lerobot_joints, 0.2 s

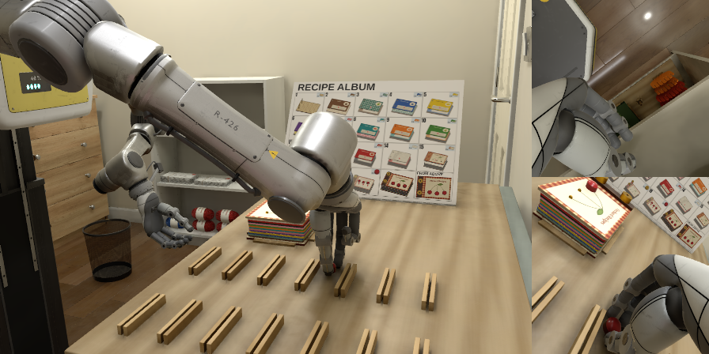R joints 82 28 -125 44 -1 50 77, 733 -76 869, 0 -1 -100, 0 100 -1, 15, tips 16 34 135, 26 66 137, 7 64 136, -11 43 71. L joints -14 51 -75 128 -36 -70 -93, 275 232 752, 94 0 -34, 34 1 94, 14, tips 16 -36 134, 25 -66 136, 6 -66 135, -11 -67 131. Torso joints 772. Base. Camera 913 -777 1198, -37 90 -25, 93 37 -4
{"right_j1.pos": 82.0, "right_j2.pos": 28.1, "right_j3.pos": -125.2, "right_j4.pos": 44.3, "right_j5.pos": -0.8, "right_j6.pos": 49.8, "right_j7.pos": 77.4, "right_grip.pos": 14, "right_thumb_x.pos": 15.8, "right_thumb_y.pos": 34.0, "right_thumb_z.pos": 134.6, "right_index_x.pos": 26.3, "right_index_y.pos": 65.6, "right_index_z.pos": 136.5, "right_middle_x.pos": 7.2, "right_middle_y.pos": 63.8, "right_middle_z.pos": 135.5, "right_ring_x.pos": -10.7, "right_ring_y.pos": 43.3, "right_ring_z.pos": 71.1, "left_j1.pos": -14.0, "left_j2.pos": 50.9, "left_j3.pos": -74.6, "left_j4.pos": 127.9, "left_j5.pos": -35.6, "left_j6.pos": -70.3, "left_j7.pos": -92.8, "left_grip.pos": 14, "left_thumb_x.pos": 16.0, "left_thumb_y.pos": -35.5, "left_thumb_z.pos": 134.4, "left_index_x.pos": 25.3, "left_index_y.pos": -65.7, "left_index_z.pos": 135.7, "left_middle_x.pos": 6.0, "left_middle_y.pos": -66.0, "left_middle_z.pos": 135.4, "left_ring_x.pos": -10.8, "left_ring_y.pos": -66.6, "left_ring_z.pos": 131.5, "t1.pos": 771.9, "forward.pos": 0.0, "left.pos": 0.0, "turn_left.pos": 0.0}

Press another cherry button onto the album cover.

{"right_j1.pos": 81.9, "right_j2.pos": 28.1, "right_j3.pos": -125.3, "right_j4.pos": 44.2, "right_j5.pos": -1.0, "right_j6.pos": 49.7, "right_j7.pos": 77.3, "right_grip.pos": 0, "right_thumb_x.pos": 16.7, "right_thumb_y.pos": 40.2, "right_thumb_z.pos": 132.8, "right_index_x.pos": 25.8, "right_index_y.pos": 63.0, "right_index_z.pos": 135.5, "right_middle_x.pos": 7.1, "right_middle_y.pos": 61.5, "right_middle_z.pos": 134.7, "right_ring_x.pos": -10.7, "right_ring_y.pos": 43.3, "right_ring_z.pos": 68.7, "left_j1.pos": -14.0, "left_j2.pos": 50.8, "left_j3.pos": -74.6, "left_j4.pos": 127.9, "left_j5.pos": -35.5, "left_j6.pos": -70.4, "left_j7.pos": -92.8, "left_grip.pos": 14, "left_thumb_x.pos": 15.9, "left_thumb_y.pos": -35.6, "left_thumb_z.pos": 134.4, "left_index_x.pos": 25.2, "left_index_y.pos": -65.7, "left_index_z.pos": 135.7, "left_middle_x.pos": 6.0, "left_middle_y.pos": -65.9, "left_middle_z.pos": 135.3, "left_ring_x.pos": -10.9, "left_ring_y.pos": -66.6, "left_ring_z.pos": 131.5, "t1.pos": 771.7, "forward.pos": -0.1, "left.pos": -0.1, "turn_left.pos": 0.0}
